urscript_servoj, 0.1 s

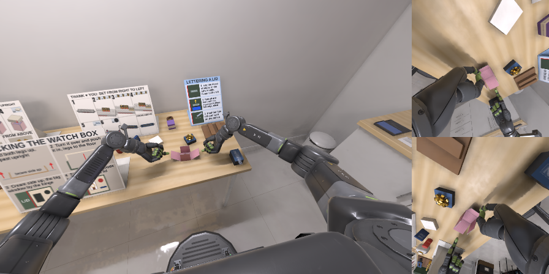R joints 51 35 -61 78 -90 65 -57, 518 -75 102, 8 96 -26, -2 -26 -97, 0, tips 33 78 95, 29 110 121, 5 41 64, -10 38 59, -22 37 55. L joints 40 33 -41 81 85 -71 120, 520 88 127, 13 -98 -14, 1 -14 99, 0, tips 33 -78 95, 28 -110 121, 5 -41 64, -10 -38 58, -22 -37 55. Torso joints 382. Base. Camera 71 -15 654, 67 -14 -73, -20 -98 0
servoj([0.8936, 0.6120, -1.0587, 1.3688, -1.5704, 1.1260, -0.9972]) # right
rq_move(255) # right
set_thumb([0.033, 0.078, 0.095]) # right
set_index([0.029, 0.110, 0.121]) # right
set_middle([0.005, 0.041, 0.064]) # right
set_ring([-0.010, 0.038, 0.059]) # right
set_little([-0.022, 0.037, 0.055]) # right
servoj([0.7029, 0.5686, -0.7116, 1.4114, 1.4883, -1.2394, 2.0966]) # left
rq_move(255) # left
set_thumb([0.033, -0.078, 0.095]) # left
set_index([0.028, -0.110, 0.121]) # left
set_middle([0.005, -0.041, 0.064]) # left
set_ring([-0.010, -0.038, 0.058]) # left
set_little([-0.022, -0.037, 0.055]) # left
set_torso([0.382])
set_base([0.000, 0.000, 0.0000])

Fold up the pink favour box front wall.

servoj([0.8949, 0.5963, -1.0601, 1.3342, -1.5640, 1.1294, -1.0274]) # right
set_thumb([0.033, 0.079, 0.095]) # right
set_middle([0.005, 0.040, 0.064]) # right
set_ring([-0.010, 0.038, 0.058]) # right
set_little([-0.022, 0.037, 0.054]) # right
servoj([0.5717, 0.5923, -0.6695, 1.5985, 1.4123, -1.0602, 2.2961]) # left
set_thumb([0.034, -0.078, 0.095]) # left
set_index([0.028, -0.109, 0.121]) # left
set_middle([0.005, -0.040, 0.064]) # left
set_little([-0.021, -0.037, 0.055]) # left
set_base([0.000, 0.000, -0.0001])
